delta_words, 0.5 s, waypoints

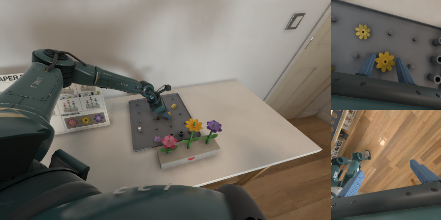R 575 208 -139, 0 100 0, 90 0 -44, 110. L 13 504 494, 48 87 13, 26 0 -97, 47. Base. Head 26 44. Camera 1357, 0 70 72, 100 0 0

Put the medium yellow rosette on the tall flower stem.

R right 0 L right 2 up 44 near 4 cw 1 close 4 B500500500 E500500
